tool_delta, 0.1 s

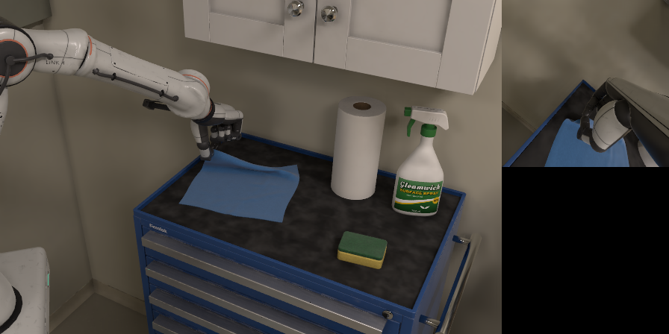R -97 775 1297, 4 100 8, 35 -9 93, 0, tips 25 56 154, 27 74 156, 9 64 89, -15 61 79, -31 60 72. Camera 1791, 0 53 85, 100 0 0

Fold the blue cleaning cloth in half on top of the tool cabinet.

R501482500499500500500t502520489i504481489m500500500r500500500l501500500
